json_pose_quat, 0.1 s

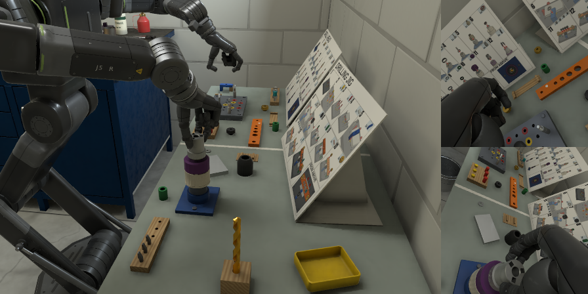R 434 -251 971, 0 0 -100, 38 92 0, 27, tips 15 24 125, 24 66 125, 6 67 126, -10 41 57, -22 41 51. L 431 273 972, 0 -1 -100, -100 0 0, 33, tips 15 -14 108, 16 -80 109, 6 -44 74, -10 -41 66, -22 -40 60. Base. Camera 595 -978 1334, -13 88 -46, 99 14 -1
{"right": {"position": [0.434, -0.251, 0.971], "rotation": [0.001, -0.195, -0.981, 0.001], "gripper": 0.027, "thumb": [0.015, 0.024, 0.125], "index": [0.024, 0.066, 0.125], "middle": [0.006, 0.067, 0.126], "ring": [-0.010, 0.041, 0.057], "little": [-0.022, 0.041, 0.051]}, "left": {"position": [0.431, 0.273, 0.972], "rotation": [0.002, 0.707, -0.708, 0.002], "gripper": 0.033, "thumb": [0.015, -0.014, 0.108], "index": [0.016, -0.080, 0.109], "middle": [0.006, -0.044, 0.074], "ring": [-0.010, -0.041, 0.066], "little": [-0.022, -0.040, 0.060]}, "base": [0.000, 0.000, 0.000]}

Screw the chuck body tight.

{"right": {"position": [0.433, -0.252, 0.971], "rotation": [0.001, -0.358, -0.934, 0.001], "gripper": 0.013, "thumb": [0.017, 0.039, 0.121], "index": [0.023, 0.061, 0.124], "middle": [0.006, 0.057, 0.123], "ring": [-0.010, 0.042, 0.057], "little": [-0.022, 0.042, 0.050]}, "left": {"position": [0.432, 0.273, 0.972], "middle": [0.006, -0.044, 0.075], "ring": [-0.010, -0.041, 0.065], "little": [-0.021, -0.040, 0.060]}}
